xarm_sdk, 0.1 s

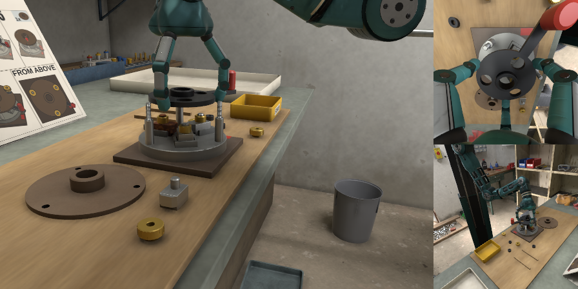R 429 253 115, 0 1 -100, -98 20 0, 103, tips 0 -59 153, 52 30 153, -53 31 152. Base. Camera 21 681 237, 58 -74 -34, -78 -62 2
arm.set_servo_cartesian([428.6, 253.5, 114.7, 179.9, 0.5, -101.5])
arm.set_gripper_position(595)
arm.move_thumb(0.0, -58.8, 152.8)
arm.move_index(52.1, 30.1, 152.9)
arm.move_middle(-53.0, 30.6, 152.4)
base.move(0.0, 0.0, 0.0)

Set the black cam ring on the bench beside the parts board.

arm.set_servo_cartesian([430.9, 250.7, 132.8, 179.8, -0.1, -102.3])
arm.set_gripper_position(509)
arm.move_thumb(0.0, -36.0, 150.7)
arm.move_index(21.2, 12.7, 148.5)
arm.move_middle(-22.5, 12.9, 148.3)
